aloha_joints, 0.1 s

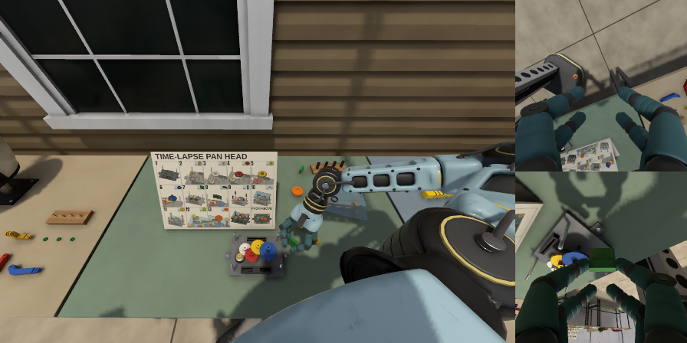R joints 88 94 -122 133 -82 56 10, 251 -237 121, -16 47 -87, -95 -30 1, 28, tips 18 -20 131, 19 24 132, -19 14 130, -19 -13 130. L joints 95 120 -67 126 -75 113 44, 235 471 372, 0 0 -100, 82 57 0, 40, tips 19 28 131, 19 -28 131, -19 -28 131, -19 27 131. Torso joints 797. Base. Head -30 48. Camera 119 -40 676, 58 -33 -74, -50 -87 0
[1.657, 2.092, -1.173, 2.203, -1.315, 1.969, 0.765, 0.36, 0.019, 0.028, 0.131, 0.019, -0.028, 0.131, -0.019, -0.028, 0.131, -0.019, 0.027, 0.131, 1.529, 1.648, -2.135, 2.320, -1.438, 0.975, 0.179, 0.25, 0.018, -0.020, 0.131, 0.019, 0.024, 0.132, -0.019, 0.014, 0.130, -0.019, -0.013, 0.130, 0.797, 0.000, 0.000, 0.000, -0.524, 0.838]

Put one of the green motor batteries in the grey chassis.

[1.657, 2.091, -1.172, 2.201, -1.314, 1.970, 0.764, 0.36, 0.019, 0.028, 0.131, 0.019, -0.028, 0.131, -0.019, -0.028, 0.131, -0.019, 0.029, 0.131, 1.520, 1.248, -2.088, 2.295, -1.407, 1.046, 0.098, 0.11, 0.018, -0.016, 0.130, 0.019, 0.017, 0.130, -0.019, 0.016, 0.130, -0.019, -0.015, 0.130, 0.797, 0.000, 0.000, 0.000, -0.523, 0.838]
